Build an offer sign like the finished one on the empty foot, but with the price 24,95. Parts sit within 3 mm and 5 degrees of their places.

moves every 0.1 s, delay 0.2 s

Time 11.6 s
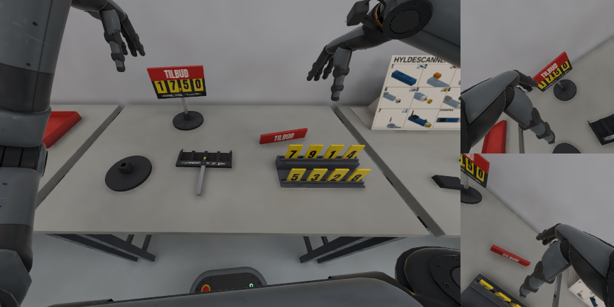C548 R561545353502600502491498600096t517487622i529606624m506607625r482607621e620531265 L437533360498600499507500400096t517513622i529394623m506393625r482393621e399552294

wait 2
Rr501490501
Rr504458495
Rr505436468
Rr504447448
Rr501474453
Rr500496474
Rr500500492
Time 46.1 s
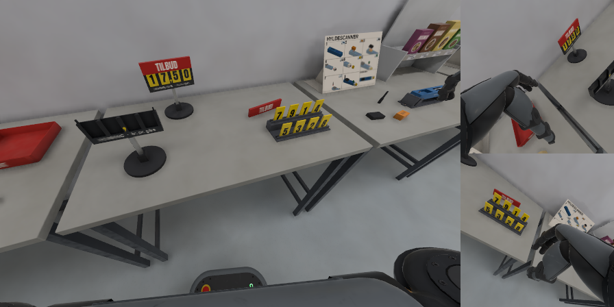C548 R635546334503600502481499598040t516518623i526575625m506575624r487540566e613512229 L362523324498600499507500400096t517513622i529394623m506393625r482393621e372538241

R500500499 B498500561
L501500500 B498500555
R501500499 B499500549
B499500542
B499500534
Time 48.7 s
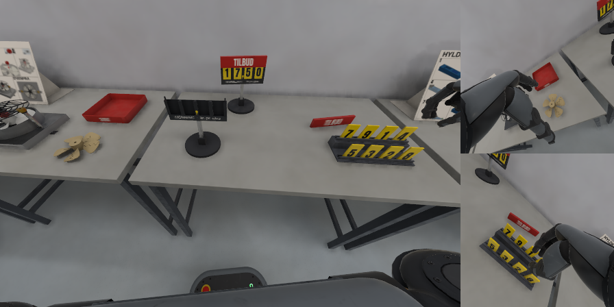C548 R640564339502600501494499600018t518531622i525564624m506566624r487540566e614512233 L363523324498600499507500400096t517513622i529394623m506393625r482393621e372537241

R507530510500506500500
R506529508500504499500
R503529504500503499500
R501529501501502500500
R500528500
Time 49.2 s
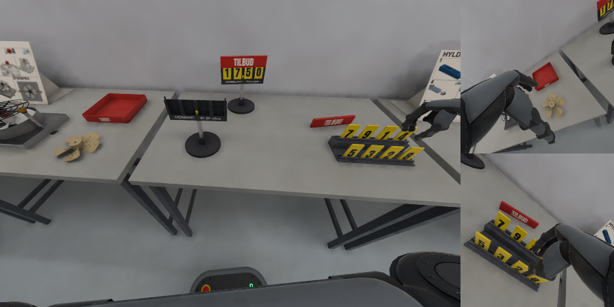C548 R644581344503600501505499600024t517527623i525568625m506567624r487540566e616515238 L363523324498600499507500400096t517513622i529394623m506393625r482393621e372537241

R500523501
R500519501
R500513500
R500507499
R500503499
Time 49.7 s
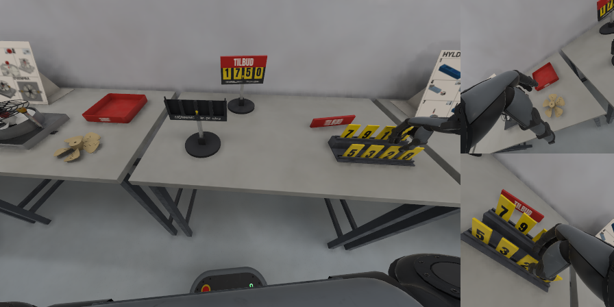C548 R644594344502600502506498600025t517527623i525568625m506568624r487540566e618517241 L363523324498600499507500400096t517513622i529394623m506393625r482393621e372537241

hold
hold
Rt500502501i500496500m500498501
Rt500504501i499494500m500495501
Rt500504500m500495500
Rt500505500i499494500m500494500
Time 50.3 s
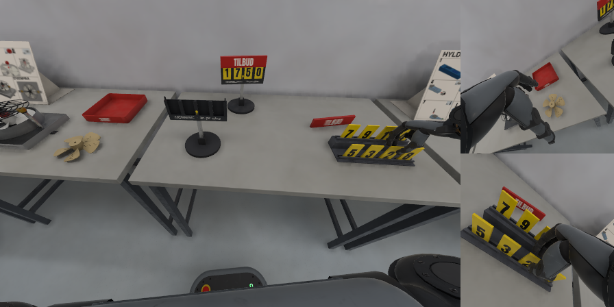C548 R644595344502600502506498600023t517527624i525566625m506567625r487540566e618517241 L363523324498600499507500400096t517513622i529394623m506393625r482393621e372537241

Rt500505500i499494500m500494500
Ri499494500m500494500
Rt500505500i499493500m500494500
Rt500505499i499494499m500494499
Rt500505499m500494499
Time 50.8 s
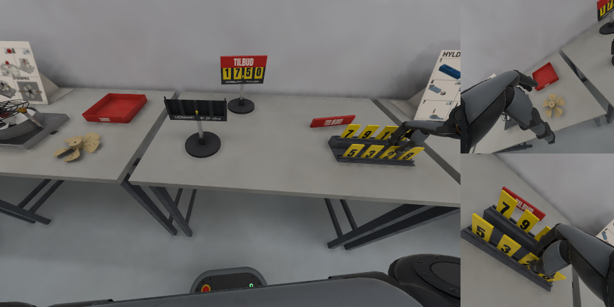C548 R644595344502600502506498600007t517534624i524557625m506558625r487540566e618517241 L363523324498600499507500400096t517513622i529394623m506393625r482393621e372537241

Rt500503499m500498499
Rt501509497i500495498m500497498r500500498
Rt501515495i499492497m500495497r500500497
Rt502517494i499491497m500493496
Rr500500497
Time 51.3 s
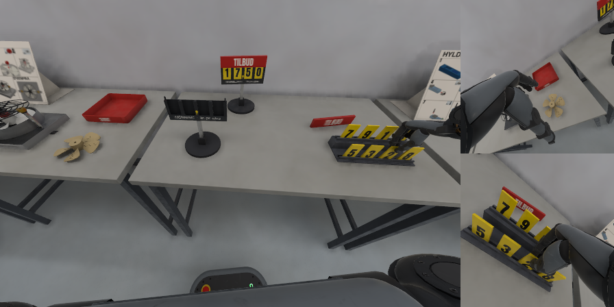C548 R644595344503600502506498600001t517536623i524554625m506554625r487540566e618517241 L363523324498600499507500400096t517513622i529394623m506393625r482393621e372537241

Rt502515495r500500497
hold
Rr500500497
R500499500
R500497500
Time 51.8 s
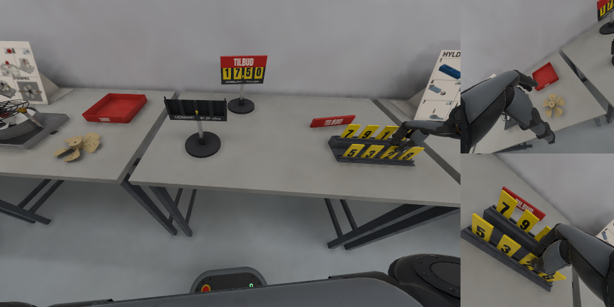C548 R644595344502600502506498600000t517537623i524553625m506554624r487540561e618517241 L363523324498600499507500400096t517513622i529394623m506393625r482393621e372537241

R501494500i499491496r500501498
R501491500
R500488499
R499484499m500494497r500501498
R498480500
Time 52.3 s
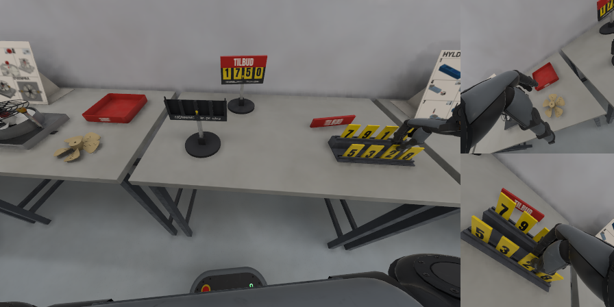C548 R644592344502600502506498600000t517537623i524553625m506554624r487541558e617516240 L363523324498600499507500400096t517513622i529394623m506393625r482393621e372537241

R498475500
R498470501
R495462503
R490457504
R478459504
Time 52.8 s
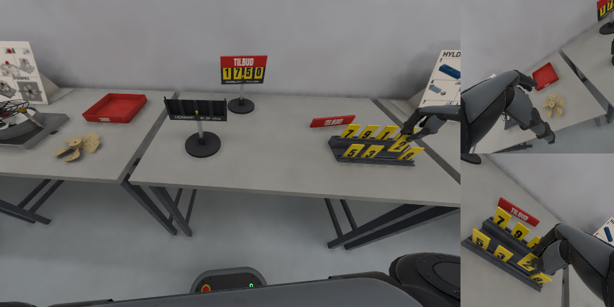C548 R643579344503600502506498600000t517537623i524553625m506554624r487542556e616514237 L363523324498600499507500400096t517513622i529394623m506393625r482393621e372537241

R465465505
R457475508
R453485510
R452490509
R452490507
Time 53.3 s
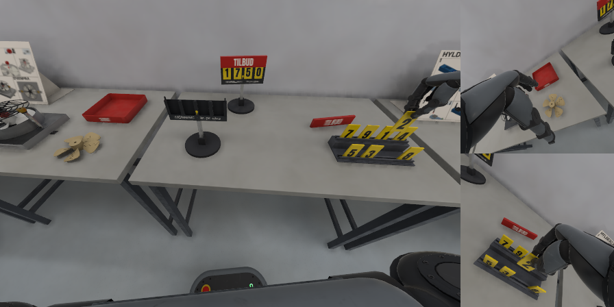C548 R626560348503600502507498600000t517537623i524553625m506554624r487542556e614511236 L363523324498600499507500400096t517513622i529394623m506393625r482393621e372537241

R453489505
R452487505500499500500
R451487506
R450487506
R450487506
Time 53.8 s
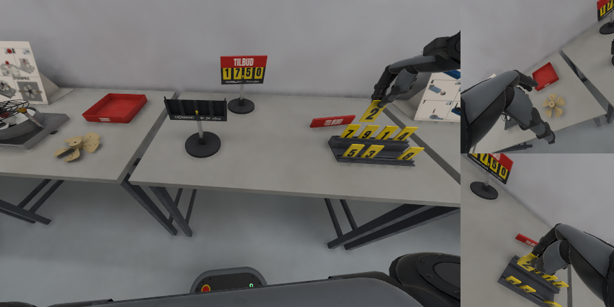C548 R599554352503600502506498600000t517537623i524553625m506554624r487542556e615512240 L363523324498600499507500400096t517513622i529394623m506393625r482393621e372537241

R450488507500499501500
R450489506
R450488507
R450487508e489532563
R448487508
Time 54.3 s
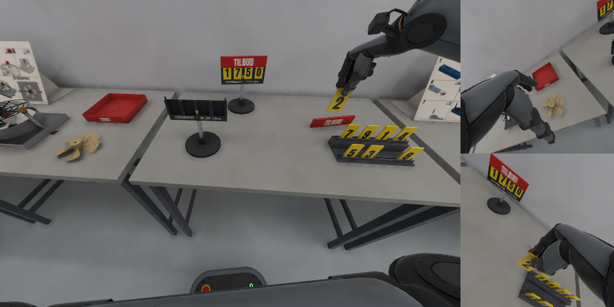C548 R571547355502600502505498600000t517537623i524553625m506554624r487542556e621535265 L363523324498600499507500400096t517513622i529394623m506393625r482393621e372537241

R448488507
R449490507
R451490507
R451491507500499500500e468492534
R450492506e469483526
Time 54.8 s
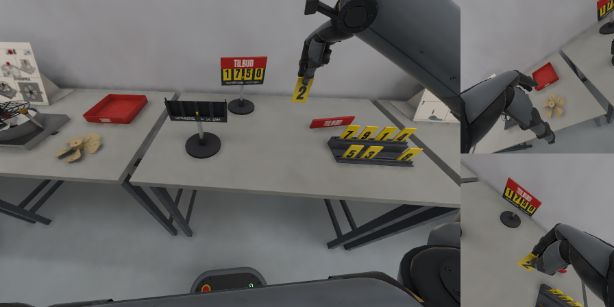C548 R544541359503600501505498600000t517537623i524553625m506554624r487542556e607540293 L363525324498600499507500400096t517513622i529394623m506393625r482393621e372539241

R448494506
R446497507e464484523
R446499508e464481519
R447499507
R448500505t503516495m500495498r500501500
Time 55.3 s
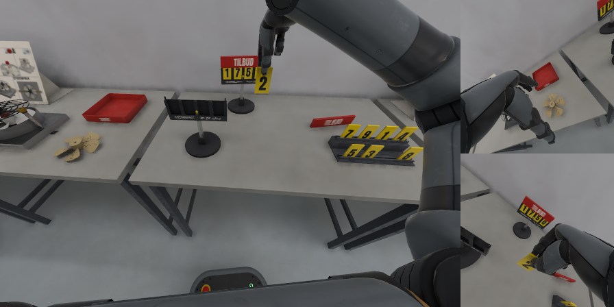C548 R515538363503600501505499600000t517537623i524553625m506554624r487542556e587530307 L363524324498600499508500400096t517513622i529394623m506393625r482393621e372538241

R449501504
R450502504
R449502503e457492506
R448500503
R449499503
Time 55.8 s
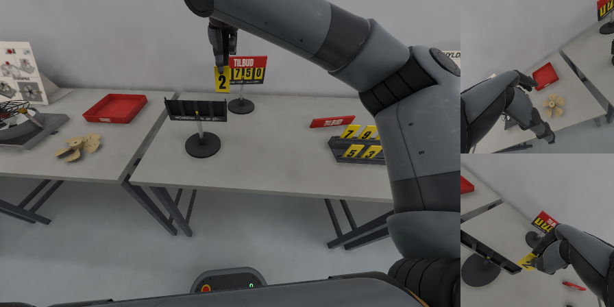C548 R486538366503600501504499600000t517538624i524554625m506554625r486543556e562526314 L363524324498600499507499400096t517513622i529394623m506393625r482393621e372538241

R450500503
R457501503
R465502503
R475506504
R483511504
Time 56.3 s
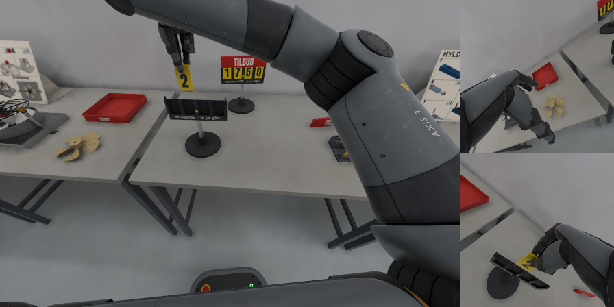C548 R460538368503600501505499600000t517538624i524554625m506554625r486543556e538522312 L363523324498600499507500400096t517513622i529394623m506393625r482393621e372537241

R491510502
R497508500e500500500
hold
R500500500
hold
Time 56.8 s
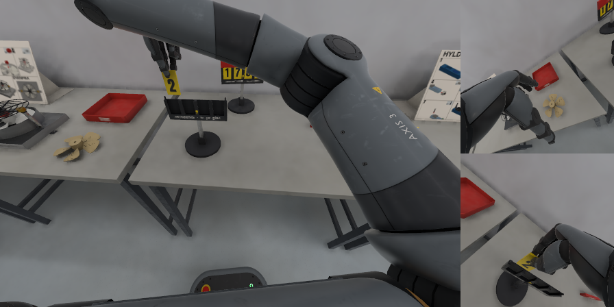C548 R453542369503600501505499600000t517538624i524554625m506554625r486543556e533523311 L363523324498600499507499400096t517513622i529394623m506393625r482393621e372537240

hold
R500501499
R499502499501500500500
R499502498
R498503498501500500500
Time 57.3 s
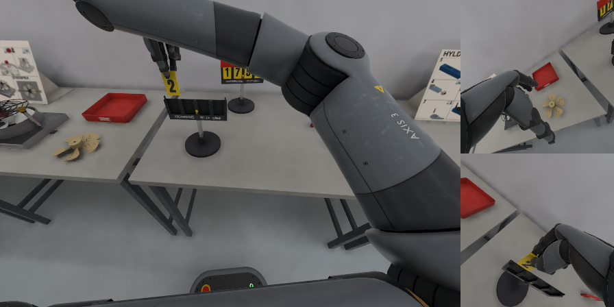C548 R452542369503600502504498600000t517538624i524554625m506554625r486543556e533523311 L363523324498600499507500400096t517513622i529394623m506393625r482393621e372537241

R498504497502499500500
R497505496503499500500
R497504498
R497503500
R498502500
